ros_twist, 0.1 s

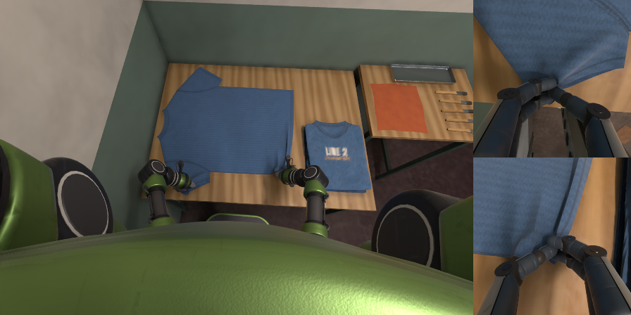R 397 -198 23, 48 0 -87, 25 -96 14, 0, tips 0 -2 140, 12 2 143, -12 7 144. L 281 246 33, 1 0 -100, 1 -100 0, 0, tips 0 3 141, 12 -3 144, -12 -4 144. Base. Camera 86 4 987, 35 3 -94, 7 -100 0

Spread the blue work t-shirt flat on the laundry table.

right_twist: {linear: {x: 0.024, y: -0.005, z: 0.033}, angular: {x: 0.07, y: 0.08, z: -0.12}}
right_gripper: {position: 0.000}
right_thumb: {thumb_x: 0.000, thumb_y: 0.000, thumb_z: 0.000}
right_index: {index_x: 0.000, index_y: 0.000, index_z: 0.000}
right_middle: {middle_x: 0.000, middle_y: 0.000, middle_z: 0.000}
left_twist: {linear: {x: 0.052, y: -0.001, z: 0.085}, angular: {x: 0.01, y: -0.08, z: 0.00}}
left_gripper: {position: 0.000}
left_thumb: {thumb_x: 0.000, thumb_y: 0.000, thumb_z: 0.000}
left_index: {index_x: 0.000, index_y: 0.000, index_z: 0.000}
left_middle: {middle_x: 0.000, middle_y: 0.000, middle_z: 0.000}
cmd_vel: {linear: {x: 0.000, y: 0.000}, angular: {z: 0.00}}
